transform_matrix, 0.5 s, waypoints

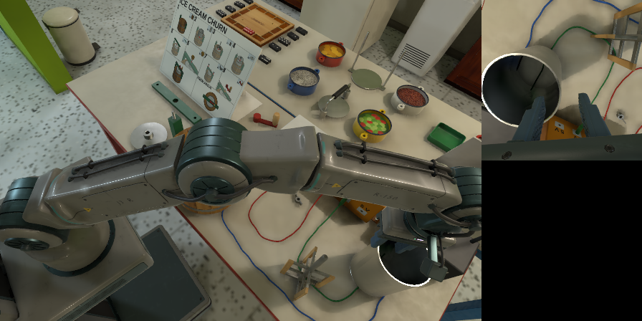R 582 -445 217, -1 0 -100, -64 77 0, 40. Base. Camera 220 -376 786, 36 41 -84, 79 -61 4
matrix: -0.772 -0.635 -0.012 0.582 -0.635 0.772 -0.005 -0.445 0.012 0.004 -1.000 0.217; gripper: 0.040
base: 0.000 0.000 0.000

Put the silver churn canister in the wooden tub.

matrix: -0.769 -0.639 -0.005 0.583 -0.639 0.769 -0.011 -0.448 0.011 -0.005 -1.000 0.146
